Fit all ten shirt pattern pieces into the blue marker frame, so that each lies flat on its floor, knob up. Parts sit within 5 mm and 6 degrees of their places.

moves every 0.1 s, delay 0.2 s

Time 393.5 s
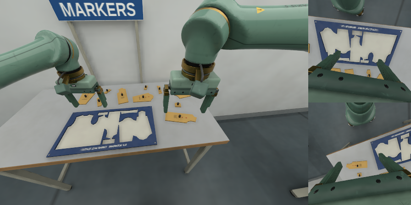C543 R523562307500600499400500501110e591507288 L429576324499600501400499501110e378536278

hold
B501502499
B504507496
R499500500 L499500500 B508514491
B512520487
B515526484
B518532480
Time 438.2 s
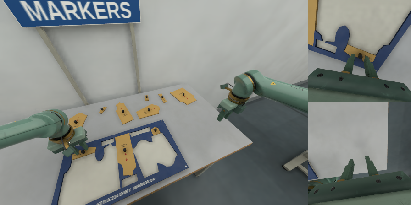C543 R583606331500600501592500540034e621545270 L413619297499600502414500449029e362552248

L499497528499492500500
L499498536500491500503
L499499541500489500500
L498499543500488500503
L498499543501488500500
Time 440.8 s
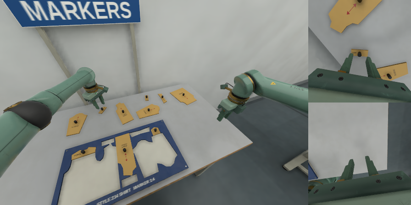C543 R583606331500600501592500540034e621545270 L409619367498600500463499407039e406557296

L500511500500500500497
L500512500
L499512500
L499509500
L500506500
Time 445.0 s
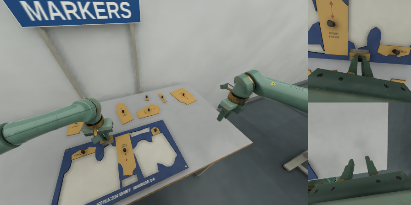C543 R583606331500600501592500540034e621545270 L435622310499600501402499480013e377565270

L501502500
L500501500500500500500
hold
hold
L501500499
L501500498
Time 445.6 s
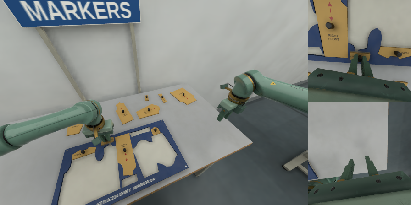C543 R583606331500600501592500540034e621545270 L436623310499600501402500480013e377566270

hold
L500501499
hold
L500500499
hold
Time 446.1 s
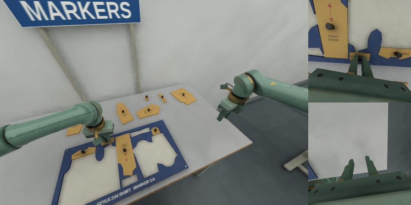C543 R583606331500600501592500540034e621545270 L436624310499600501402500480013e377566270

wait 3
L499500500
L499501499
L500503499
L500503500
L500502500
L500501500
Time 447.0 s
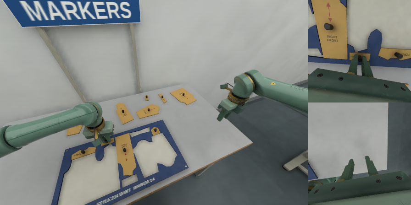C543 R583606331500600501592500540034e621545270 L436625310499600501402500480013e377567269

hold
L500500499
hold
hold
L500500500500500500516
hold
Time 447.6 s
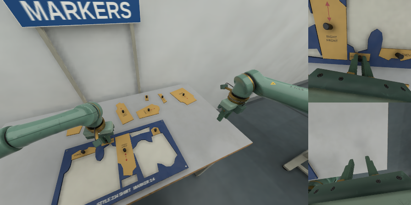C543 R583606331500600501592500540034e621545270 L436625309499600501402500480013e377567269

hold
hold
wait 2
L500498499
L500496499
L500491500
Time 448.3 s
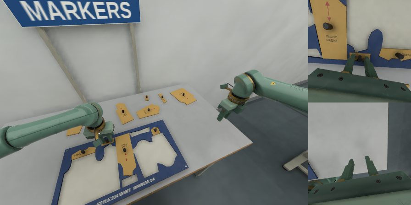C543 R583606331500600501592500540034e621545270 L436625309499600501402500480029e377567269

L500486500
L499485501500499500500
L496486502499497500500
L491490503499495501500
L486495506500492500500
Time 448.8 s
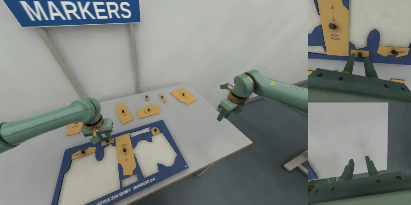C543 R583606331500600501592500540034e621545270 L435619310499600501402499478029e376563270

L479499510500488500500
L473500513500485500503
L470499514500483500500
L468498515500482500500
L467498516501482500500
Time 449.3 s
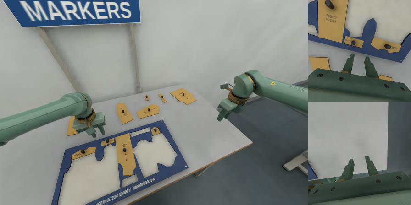C543 R583606331500600501592500540034e621545270 L425617315499600500409499459032e373561267

L467500516501482500500
L468501515500482501500
L469500515500482501503
L470499516500482500500
L469499517501482500500
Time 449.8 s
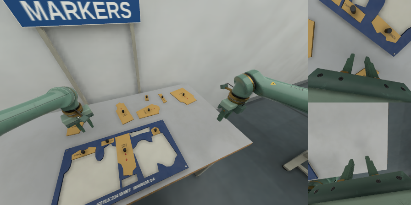C543 R583606331500600501592500540034e621545270 L406617325499600500431499427035e370557264

L469499517501482501500
L469499517500482501503
L470500517500482500500
L471501516501483500500
L476502513501486501500
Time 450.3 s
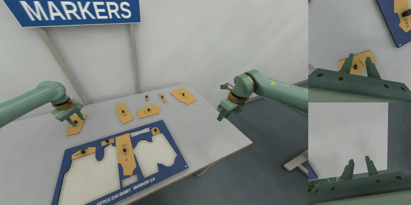C543 R583606331500600501592500540034e621545270 L389617334499600499461499408038e371557266

L481503510501489501500
L487502507500492501500
L492501504500496501500
L496501502501498500500
hold
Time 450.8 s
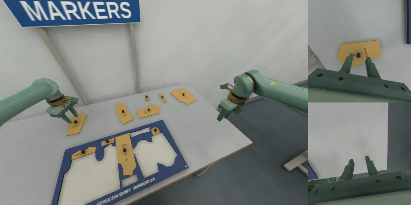C543 R583606331500600501592500540034e621545270 L380619340499600499479498402038e373557269

hold
hold
L500502499
L499505499500500501495
L499509500
L499512500500500500496
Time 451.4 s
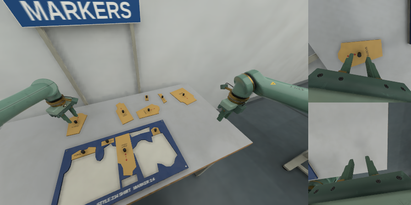C543 R583606331500600501592500540034e621545270 L379620340499600500480499402038e373558269

L500512500
L500512500
L500510499
L500506499
L500502500
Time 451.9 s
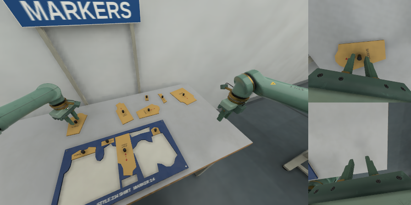C543 R583606331500600501592500540034e621545270 L379627340499600499480499402028e375561270

L500500500500500500497
hold
L500499500500500500475
hold
hold
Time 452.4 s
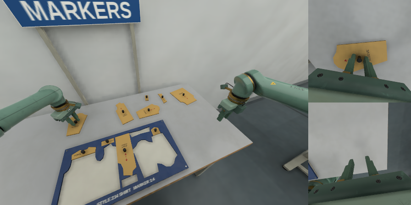C543 R583606331500600501592500540034e621545270 L379628340499600499480499402014e375561270

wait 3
L500498499
L500495500
L500488500
L500482499
L500479498500501500500
L502479498
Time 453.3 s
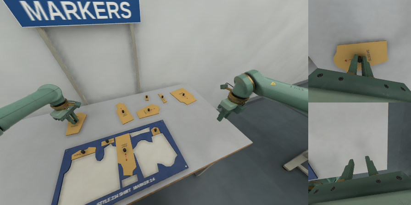C543 R583606331500600501592500540034e621545270 L379624340498600499480499402013e374559269

L505485498500503500500
L508492496500506500500
L513496495500509500500
L518498494500512500500
L523499493500515500500
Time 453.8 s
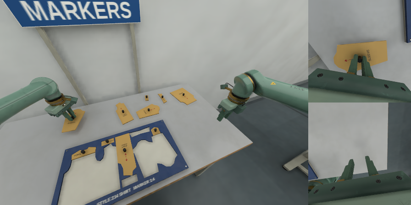C543 R583606331500600501592500540034e621545270 L381617339498600500475499403013e372557268

L525499493499517500500
L526499492499517499500
L526499492500517499500
L526500492500518500500
L526500491500518500500
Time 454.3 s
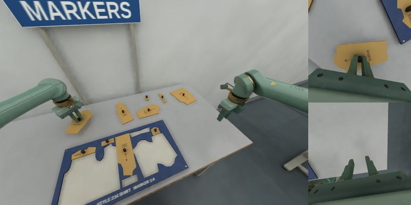C543 R583606331500600501592500540034e621545270 L393616335498600500448499414013e372557267

L526500491500517500500
L526500492500517500500
L527500492499518500500
L526500491499518500500
L526499491500517499500
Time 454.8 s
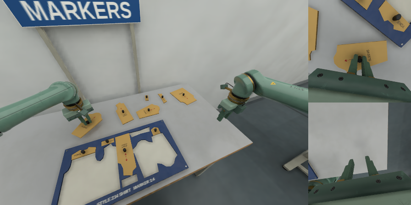C543 R583606331500600501592500540034e621545270 L408616331498600501420499440013e374559269

L527499491500517499500
L526499492500518500500
L526500492500518500500
L526500492500517500500
L526500492500517500500
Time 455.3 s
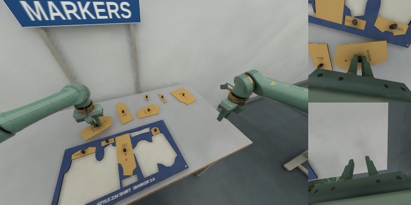C543 R583606331500600501592500540034e621545270 L421616327498600501406499467013e376561271

L526499492499518500500
L526499491499518500500
L526499492500517500500
L525499492500517500500
L526498492500518499500
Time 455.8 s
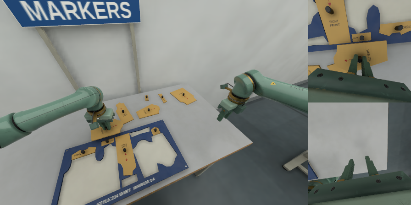C543 R583606331500600501592500540034e621545270 L437617322499600501400499504013e383564278

L526498492500518499500
L526499492500517500500e515508510
L526499492500517500500
L526499492500517500500
L526500492500517500500
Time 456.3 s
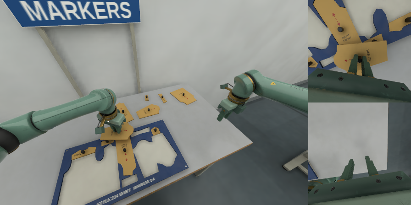C543 R583606331500600501592500540034e621545270 L451616318500600501407499538013e391567283

L526500492500518500500
L526499492500518500500
L526499492500518500500
L526500491500517499500
L526500491500517499500e521508506
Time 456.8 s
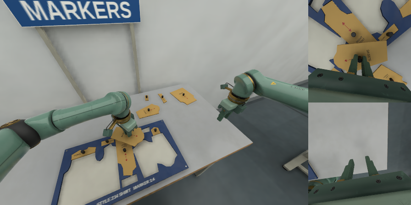C543 R583606331500600501592500540034e621545270 L464616315500600501423499564013e399569288

L526500491500518500500e523508506
L526499491501518500500
L526499492501517500500
L526499492500517500500
L526499491500517500500
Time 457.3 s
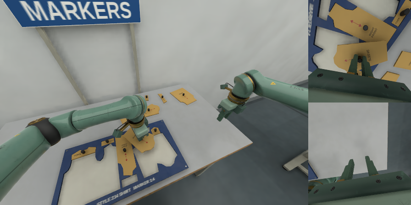C543 R583606331500600501592500540034e621545270 L478617311500600502450499586013e411572292

L525499491500518500500
L525500491500518499500e524507501
L525500490500517499500e524508500
L525499490500516500500e524505501
L522499492500515500500
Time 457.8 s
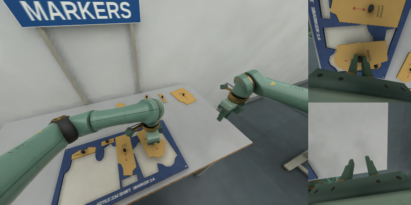C543 R583606331500600501592500540034e621545270 L495617307501600501485499599013e427575295

L519499494500514500500
L514500495500510500500
L510502496501506499500
L506505498501504499500
L503507499500502500500
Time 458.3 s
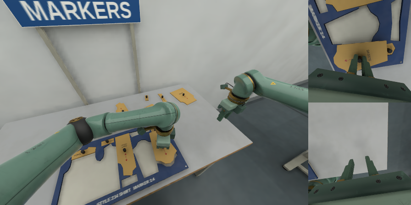C543 R583606331500600501592500540034e621545270 L505617304501600501508499600013e435576295

L501509500
L499511500
L499510500
L499507500e501509494
L500504500e501507496
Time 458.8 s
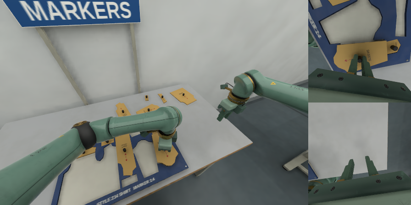C543 R583606331500600501592500540034e621545270 L506622303501600501512499599013e437580293

L500502499
hold
hold
L500499500
L500499501
L500498501
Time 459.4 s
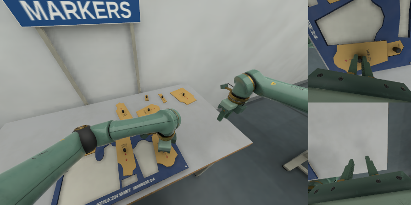C543 R583606331500600501592500540034e621545270 L506624303501600501512499599013e437582292

hold
L500499500
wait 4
L499500499
L499502499
L499503500
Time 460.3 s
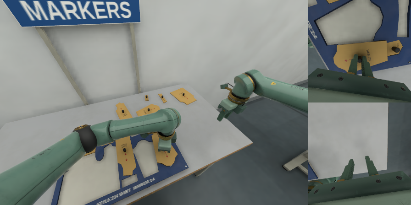C543 R583606331500600501592500540034e621545270 L507624304501600501512499599013e437582292

L500502500
L500501500
L500501500
hold
hold
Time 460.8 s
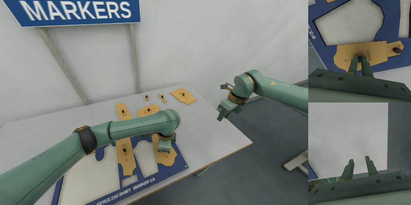C543 R583606331500600501592500540034e621545270 L506625304501600501512499599013e437583291

hold
L499500499500500500515
hold
hold
hold
hold
